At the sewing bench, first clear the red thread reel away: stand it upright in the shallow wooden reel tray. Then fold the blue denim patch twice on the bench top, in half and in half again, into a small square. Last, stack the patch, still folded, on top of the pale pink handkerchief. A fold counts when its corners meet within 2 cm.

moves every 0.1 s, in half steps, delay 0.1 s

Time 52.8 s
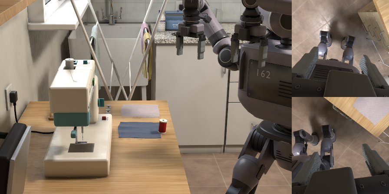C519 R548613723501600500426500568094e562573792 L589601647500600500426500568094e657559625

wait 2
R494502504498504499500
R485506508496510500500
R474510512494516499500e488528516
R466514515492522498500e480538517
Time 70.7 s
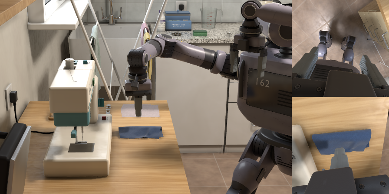C519 R498658675500600500600500504000e522606744 L590610647500600500426500568094e657568625

R500500500
hold
R504502497
R520514485
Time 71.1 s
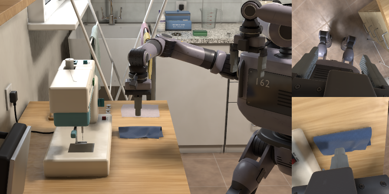C519 R497657676500600500600500502000e522606743 L590610647500600500426500568094e657568625

R540526468
R555538456
R564546451500502500500
R560552456
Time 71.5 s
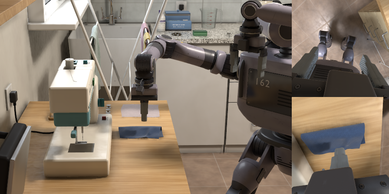C519 R507664668500600500600500502000e522607738 L590610647500600500426500568094e657568625

R546552465
R525550481
R508544493e499510493
R500526500
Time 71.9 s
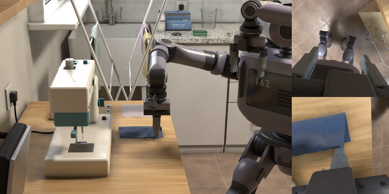C519 R515675662500600501600500501000e522610734 L590610647500600500426500568094e657568625

R502508501
R508506502
R515506501
R517506502
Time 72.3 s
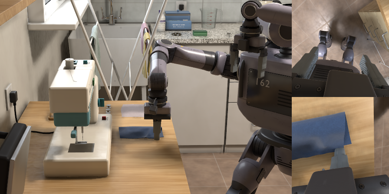C519 R516676662500600500600500501000e522610734 L590610647500600500426500568094e657568625

R517506502
hold
hold
R502506501
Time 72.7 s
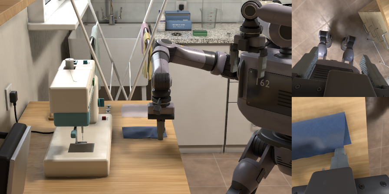C519 R518676662499600500600501501000e522609734 L590610647500600500426500568094e657568625

R502502501
R499482502
R493458505
R472444517
R452446530
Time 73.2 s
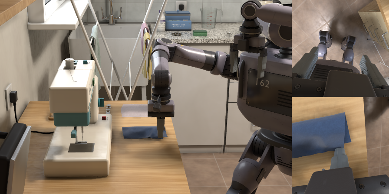C519 R517670663500600500600500501000e522607736 L590610647500600500426500568094e657568625

R438454536
R438462536
R448472530
R460480523
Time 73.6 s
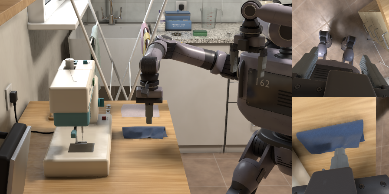C519 R505661671500600500600500501000e522606741 L590610647500600500426500568094e657568625

R479490512
R493496505
hold
hold
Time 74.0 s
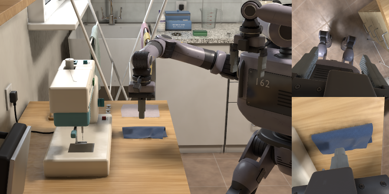C519 R501659673500600500600500501000e522606742 L590610647500600500426500568094e657568625

R527512504
R553524510e501498525
R572532517500498500500
R576536517
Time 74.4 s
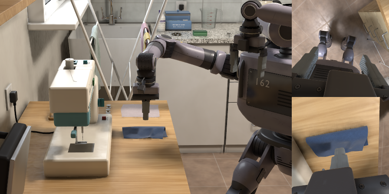C519 R508662675500600500600500501000e522606747 L590610647500600500426500568094e657568625

R559544516
R534548512
R513540511
R504528515
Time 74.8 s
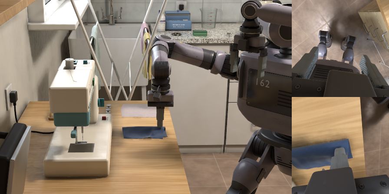C519 R519672678500600500600500502000e521609750 L589610647500600500426500568094e657568625

R500516518
R499510520
R498508517
R498510513
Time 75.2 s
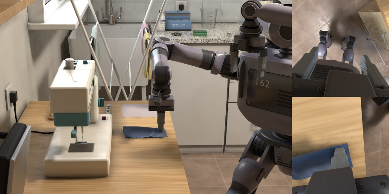C519 R519675681500600500600500502000e521611754 L590610647500600500426500568094e657568625

R498508508
hold
hold
hold
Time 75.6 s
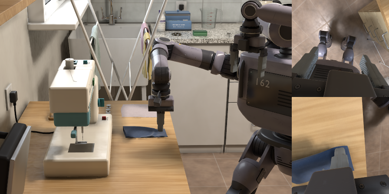C519 R519676683500600500600500502000e521612755 L590610647500600500426500568094e657568625

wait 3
R500498500
R496472498
R487444494
R462434482e504472482
R439440470
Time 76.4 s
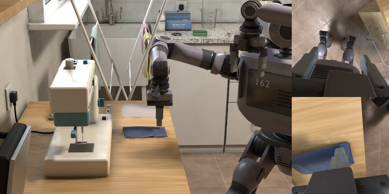C519 R515666681500600500600500502000e522608753 L590610647500600500426500568094e657568625

R437454469
R451468476
R473484487
hold
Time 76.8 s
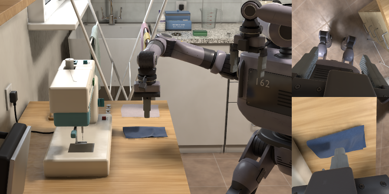C519 R505659676500600500600500502000e522606746 L590610647500600500426500568094e657568625

hold
R500500500
R498504504500498500500
R497518519500492500500
R496536536500486500500
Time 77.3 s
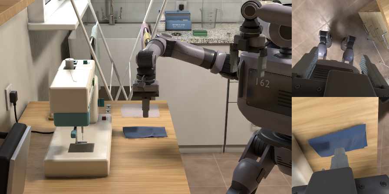C519 R504660677500600500600500503000e522607748 L590610647500600500426500568094e657568625

R497550534500488500500
R497554521500492500500
R499546506
R501536498
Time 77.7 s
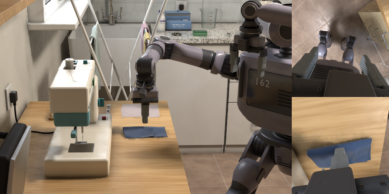C519 R504670682500600500599500511000e521611752 L590610647500600500426500568094e657568625

R501530494
R502526492
R501514494
R499506497
